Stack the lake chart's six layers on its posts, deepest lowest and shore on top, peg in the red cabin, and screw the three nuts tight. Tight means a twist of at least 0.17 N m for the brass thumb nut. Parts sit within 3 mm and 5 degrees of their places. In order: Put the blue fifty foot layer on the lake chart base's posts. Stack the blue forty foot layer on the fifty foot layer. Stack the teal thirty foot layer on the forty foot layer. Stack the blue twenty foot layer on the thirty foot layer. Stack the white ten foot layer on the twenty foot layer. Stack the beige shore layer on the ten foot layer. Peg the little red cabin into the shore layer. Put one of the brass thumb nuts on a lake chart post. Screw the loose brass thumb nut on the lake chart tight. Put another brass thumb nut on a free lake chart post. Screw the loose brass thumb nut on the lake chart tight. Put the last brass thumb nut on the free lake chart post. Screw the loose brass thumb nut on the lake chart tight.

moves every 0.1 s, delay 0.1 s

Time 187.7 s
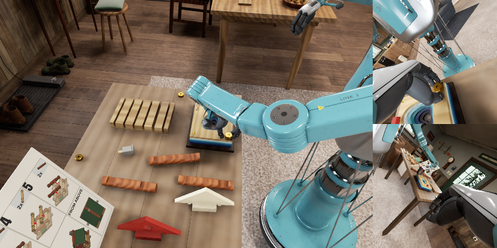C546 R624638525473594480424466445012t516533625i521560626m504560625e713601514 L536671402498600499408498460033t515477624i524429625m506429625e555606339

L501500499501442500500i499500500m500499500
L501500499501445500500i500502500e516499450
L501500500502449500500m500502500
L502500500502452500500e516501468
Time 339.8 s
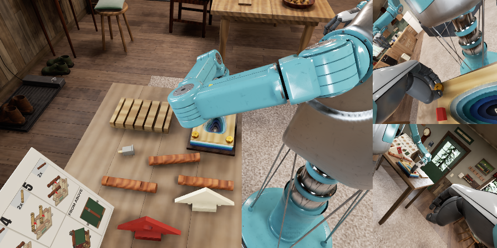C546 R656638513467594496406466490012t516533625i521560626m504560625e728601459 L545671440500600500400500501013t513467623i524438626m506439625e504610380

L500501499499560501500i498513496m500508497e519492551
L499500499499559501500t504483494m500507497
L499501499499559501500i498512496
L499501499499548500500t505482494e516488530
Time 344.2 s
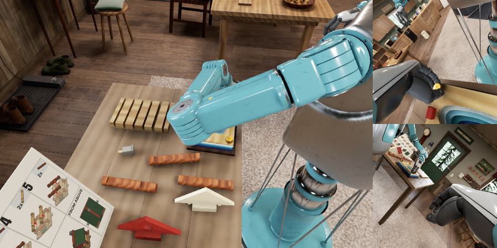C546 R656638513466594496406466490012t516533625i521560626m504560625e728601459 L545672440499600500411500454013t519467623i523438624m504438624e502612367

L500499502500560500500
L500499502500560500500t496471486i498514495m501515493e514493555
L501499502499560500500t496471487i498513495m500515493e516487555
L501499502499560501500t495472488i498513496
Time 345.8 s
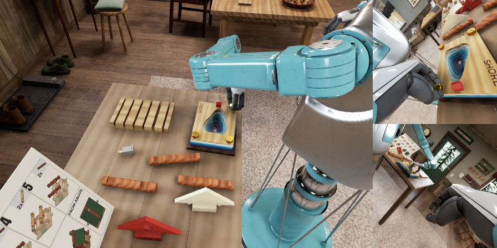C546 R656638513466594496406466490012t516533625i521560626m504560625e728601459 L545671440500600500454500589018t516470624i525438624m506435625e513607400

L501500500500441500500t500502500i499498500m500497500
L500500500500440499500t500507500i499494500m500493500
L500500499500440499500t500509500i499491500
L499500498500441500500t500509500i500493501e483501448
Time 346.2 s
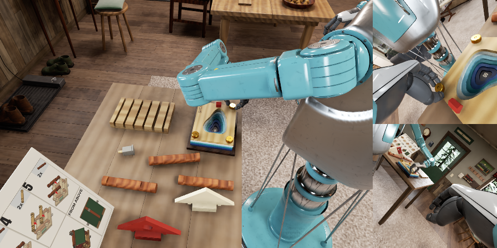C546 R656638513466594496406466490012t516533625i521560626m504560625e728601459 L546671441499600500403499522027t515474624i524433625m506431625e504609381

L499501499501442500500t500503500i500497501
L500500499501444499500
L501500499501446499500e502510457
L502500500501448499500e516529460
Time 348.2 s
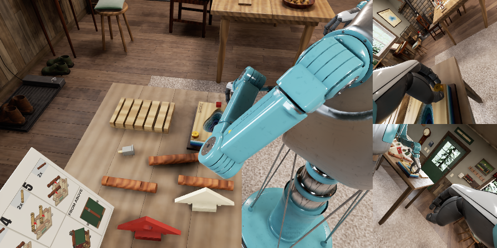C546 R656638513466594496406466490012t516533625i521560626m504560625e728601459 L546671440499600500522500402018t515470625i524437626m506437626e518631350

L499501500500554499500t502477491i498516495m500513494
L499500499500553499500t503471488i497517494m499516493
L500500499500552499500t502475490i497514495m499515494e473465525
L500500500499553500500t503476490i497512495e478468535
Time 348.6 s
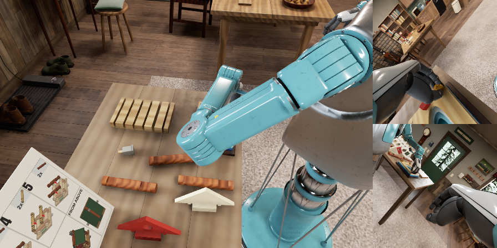C546 R656638513466594496406466490012t516533625i521560626m504560625e728601459 L546672440499600500447500415010t515466623i524443625m506439625e504616356

L498501500499554500500t503479492i497510496m501512494
L499501500499557500500t503482494i498509497m501510496
L499501500499559500500t501485495i498509497m501509496
L500501500499560500500t501488496i498508497m500508496
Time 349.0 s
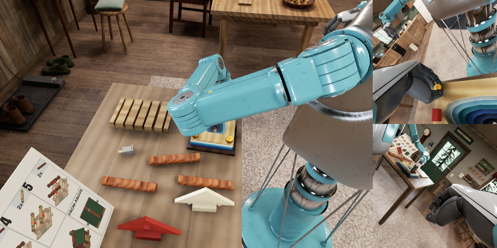C546 R656638513467594496406466490012t516533625i521560626m504560625e728601459 L545671440499600501400499493011t516466623i524442626m506439626e503612374

L500501500499560500500t500491497i498506498m500507497
L500501500499559501500t500492498m500506498e519491552
L500500500499559501500
L500500500499559501500t501489497e520487542
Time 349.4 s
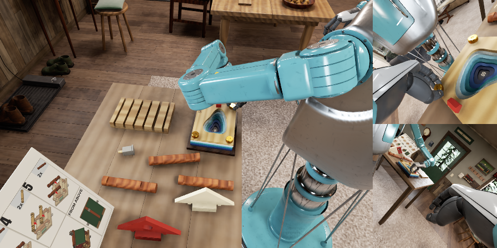C546 R656638513467594496406466490012t516533625i521560626m504560625e728601459 L545671440500600501424500565013t515468624i524441626m505439625e511609396

L500501500500546501500m501506497e513484531
L500501501500523501500
Lt500489497m501505498
Lt500493498i498506498m500504498
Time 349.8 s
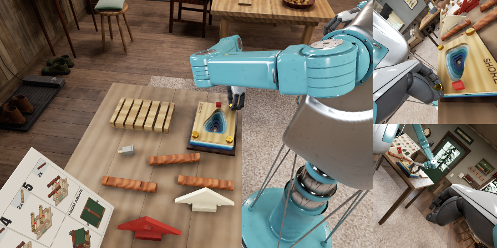C546 R656638513466594496406466490012t516533625i521560626m504560625e728601459 L545671440500600500468500595015t516469624i525440626m506439626e515604404

Lt500491497i498507497m500505498
L500501500500498500500t500495499i499504499m500503499
L499501500500495500500t501500500i501500500m500501500
L499501500501482500500t501501500i500499500m500499500
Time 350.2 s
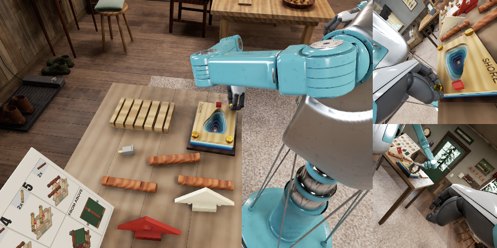C546 R656638513466594496406466490012t516533625i521560626m504560625e728601459 L545671440500600500465500594016t515470624i525439626m506438626e515605403

L499501500501462500500t501501500i500498500m500498500
L499501500500448499500t500503500i499496500m500496500
L500501500500444499500t500504500i499493500m500495500e479506460
L500501500501444500500t500508500i499490499m501492499
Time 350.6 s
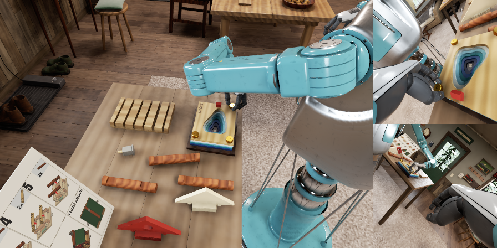C546 R656638513466594496406466490012t516533625i521560626m504560625e728601459 L545672440500600500419500559021t516472624i525436626m506435626e507607391

L500501500501443500500t500506500
L500501500501443499500
L500500499501443499500t500501500i500499500e488498452
L501499499501456499500
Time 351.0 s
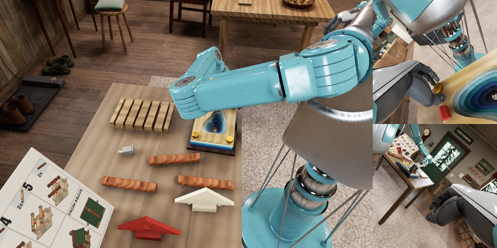C546 R656638513466594496407466490012t516533625i521560626m504560625e728601459 L545672440499600500402499479036t515478624i524427625m506428625e500608370

L501499499501479499500
hold
hold
L500500500500500499500
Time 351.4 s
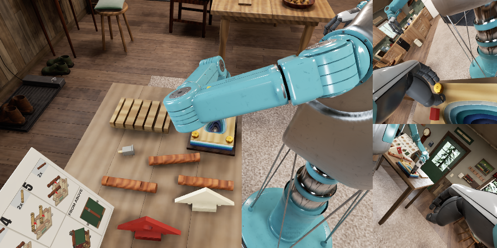C546 R656638513466594496406466490012t516533625i521560626m504560625e728601459 L545671440499600500413500452036t515478624i524428625m506428625e500608365

hold
hold
L501501500500502500500t500494500i500505500m500505500
L501501500499504501500t500489500i500511500m500511500
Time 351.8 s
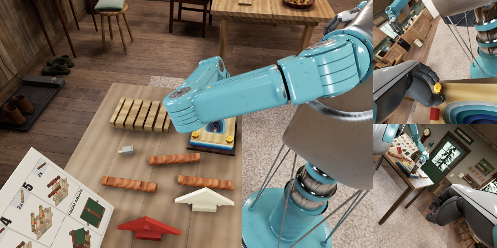C546 R656638513466594496406466490012t516533625i521560626m504560625e728601459 L545671440500600500412500452035t515478624i524428625m506428625e500608365

L501500500499505501500t500488500i500512500m500511500
L500500500500508500500t500494500i500506500m500505500
L499501500500526500500t501490497i499504498m500504498
L500501501500545500500t502475491i498512496m499511495
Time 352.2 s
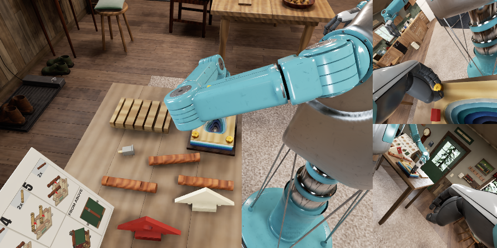C546 R656638513466594496406466490012t516533625i521560626m504560625e728601459 L545672440500600500407499463016t515469625i524438626m506437625e501608370

L500501501500554500500t504463482i496519493m499519491
L501500501499556500500
L501500501499556500500m499519491e518493550
L501500501500556500500t502468484i498515493m499518491
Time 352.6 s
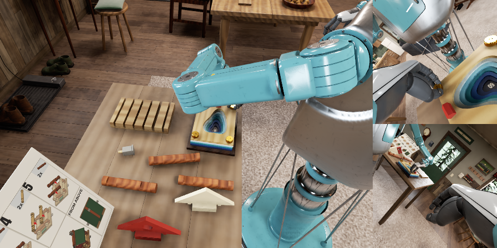C546 R656638513467594496406466490012t516533625i521560626m504560625e728601459 L545672440500600500409500541010t518465624i523441625m506438625e507607390

L501500501500556501500t500470486i498515494m500516493
L501500501500552501500t500473487
L501499500500533501500t497476489i498513495m502513494
L501500500500513502500t495478491i498512496m502512495
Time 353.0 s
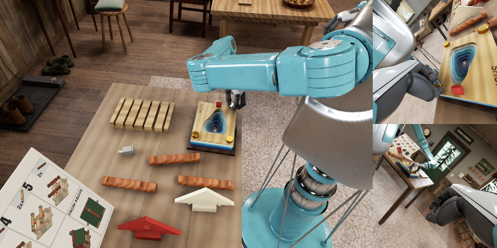C546 R656638513467594496406466490012t516533625i521560626m504560625e728601459 L545672440501600500462501593007t523463623i523441625m504441625e515605403

L500500500t493480492i498512496m502510495
L500500500500500501500t492481493i498511496m502509496
Lt495486495i498508497m501507497
L499500500501497501500t498494498i499503499m500503499
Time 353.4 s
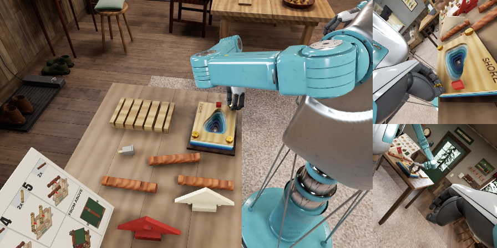C546 R656638513466594496406466490012t516533625i521560626m504560625e728601459 L545672440500600499467501594009t524464624i525440625m505440625e515605403

L499499500501492501500t500499500i499500500m499500500
L500500500501477500500t500500499i500499500m499500500e491500489
L500500500500462500500t500500499i500499499m500499499
L500500500500455500500t500500499i500498499m500499499
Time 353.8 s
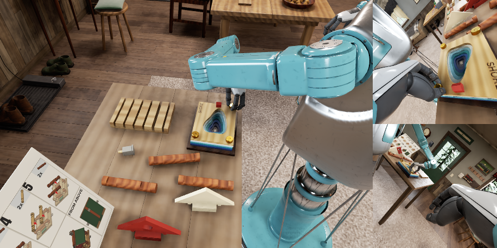C546 R656638513466594496406466490012t516533625i521560626m504560625e728601459 L545671440499600500445499584015t523467624i525438626m504437626e511606398

L500500500500454500500t499505500i499495500m500495500
L500500500501455500500t495512500i500489500m501489499
L500500499501458499500t492513500i499489500m502489500e484502464
L500500499500473499500t493508500i500494500m502495500
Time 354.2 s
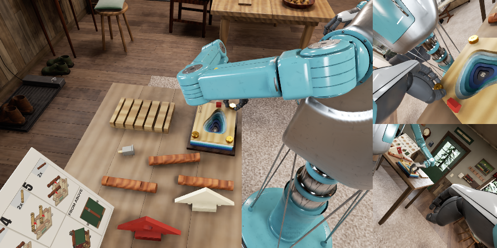C546 R656638513466594496406466490012t516533625i521560626m504560625e728601459 L545671440499600500403499523033t519477624i524429625m505428625e504608383

Lt496502500i500499500
L500500501
hold
Lt499497500i500502500m500503500
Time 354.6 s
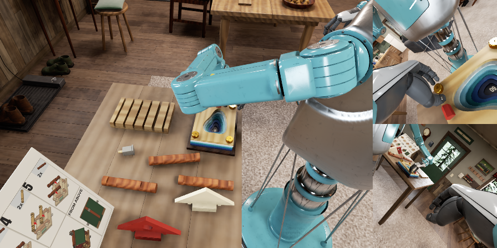C546 R656638513466594496406466490012t516533625i521560626m504560625e728601459 L545671440500600500401500515037t516479624i524427625m506428625e503608382

L500500500501502500500t499492500i500508500m500508500
L500500500501504500500t500489500i500512500m500512500
L500500500500505500500t500489500i500512500m500512500
L500500500500507500500t500491500i499505500m500505500
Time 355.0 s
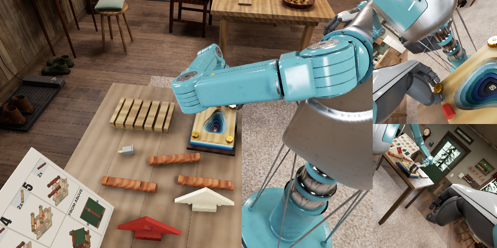C546 R656638513466594496406466490012t516533625i521560626m504560625e728601459 L545671440500600500402500520019t515471624i525437626m506437626e504608382

L500501500500521500500t500496499i499503499m500503498
L499501500500537500500t502481493i498509496m500509495
L500501500499544500500t504469485i497517493m499516491
L500500500499545501500t503467484i497519493m499516492e517492534
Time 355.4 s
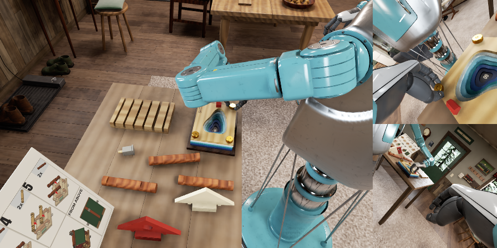C546 R656638513467594496406466490012t516533625i521560626m504560625e728601459 L545672440501600501416500555016t517469624i524437625m506439625e509607393

L499499499500545501500t501465483i496521492m499518491
L499499499500542501500
L499499499500526501500
L499499499500510501500t498467484m501516492
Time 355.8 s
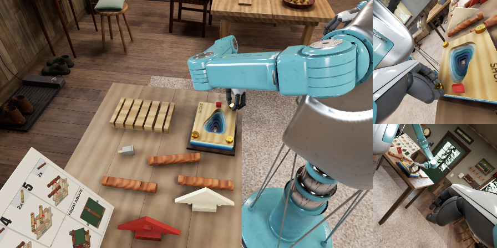C546 R656638513466594496406466490012t516533625i521560626m504560625e728601459 L546672440500600500464500593013t520467624i523437625m504441624e515605403

hold
Lt496469485i498520492m502514493
L500500500500500500500
Lt495470486i498519493
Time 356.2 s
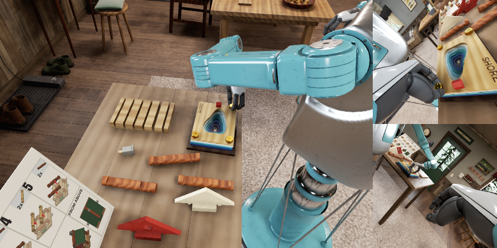C546 R656638513466594496406466490012t516533625i521560626m504560625e728601459 L546672440500600500468500595013t520467624i524438625m504441625e515605404

hold
hold
L498499499501492501500t496474489i497516494m501512494
L498499499501485501500t497488496i499507498m500505498
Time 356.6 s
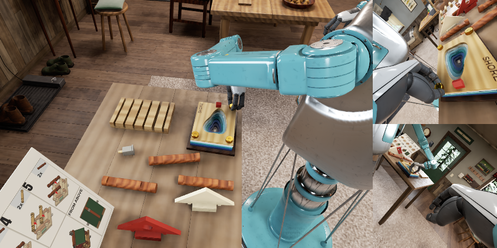C546 R656638513466594496406466490012t516533625i521560626m504560625e728601459 L546672440501600500464500593014t519468624i524438625m505440625e515605403

L498499499500483501500t501500500i500499500m499500500
L499499499500482501500t501501500m499499500
L499499499501477500500t502501500i500498500m500498500
L499500499501471500500t502501500i500497500
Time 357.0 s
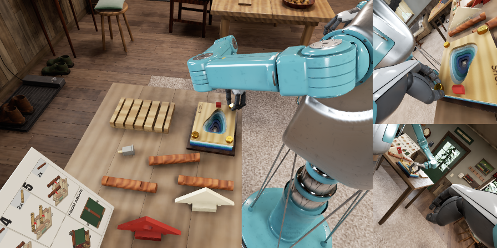C546 R656638513466594496406466490012t516533625i521560626m504560625e728601459 L545671440500600500444500583018t518470624i525436626m504438626e512606398

L500500500500468500500t501503500i500495500m500496500
L500500500500470500500t498509500i499491500m501490499e488502479
L500500500500481499500t497508500i499494500m502489499
Lt497505500m502493500
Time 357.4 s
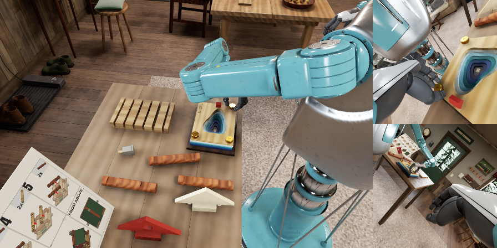C546 R656638513466594496406466490012t516533625i521560626m504560625e728601459 L545671440499600500414499551030t519475624i524430626m505432625e507608390

Lt497501500m501498500
Lt498500500
Lt499496500i500504500m500502500
L501501500t499491500i500509500m500507500
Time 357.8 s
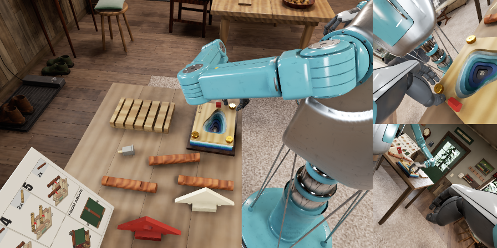C546 R656638513466594496406466490012t516533625i521560626m504560625e728601459 L545671440500600500413500549035t515478624i524429626m506427625e507608390

Lt500489500i500513500m500511500
L501501500500501500500t500489500i500512500m500511500
Lt500501500i500507499m500511500
Lt500494498i499505498m500502499
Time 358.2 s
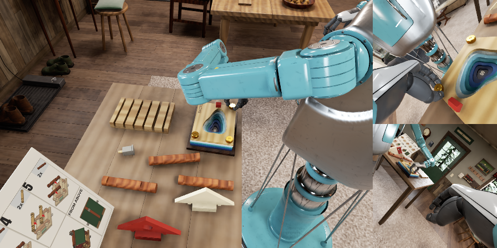C546 R656638513466594496406466490012t516533625i521560626m504560625e728601459 L545672440500600500413500550014t516469625i524441626m506439625e507608390

L500500501500502500500t501480493i498510496m499507496
L499500501500511500500t502473489i497512495m499508494
L500499501500519500500t502475490m499510495
L501499501500523501500t501474489i497515494m500513494
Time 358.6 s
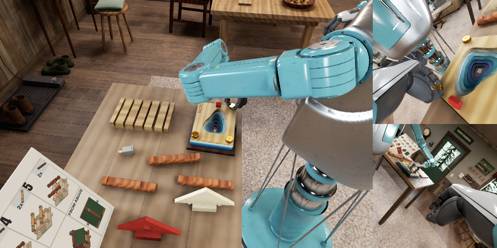C546 R656638513466594496406466490012t516533625i521560626m504560625e728601459 L545672440500600500424500565010t519465623i523442625m505439624e509608393

L501499501500522501500t500472488i497518493m500515493
L500499500500514500500t498469485i497520491m500515492
Lt497468484i497521491m500516492
Lt496470485i496520491m500515492
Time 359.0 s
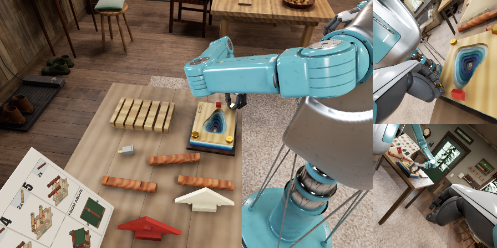C546 R656638513466594496406466490012t516533625i521560626m504560625e728601459 L545672440500600500436500577007t521464623i526445625m505440624e511607397

Lt495472486i494515493
Lt497479491i493509496m500510495
L503500502501494501500t500493498i502505498m500505498
L503500501500487501500t503500500i504501499m500502499
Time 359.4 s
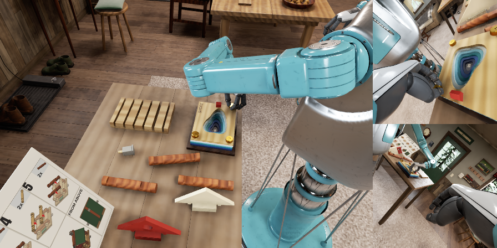C546 R656638513466594496406466490012t516533625i521560626m504560625e728601459 L545672440500600500434500575009t519465623i525445625m505437625e511607397

L503500500500484500500t502501500i503500499m500501499
L502500500500484500500t502501499m500500499e493499489
L501500500500484500500t501500499i502498499m500499499
L501500500500485500500t499504499i502492500m500495500
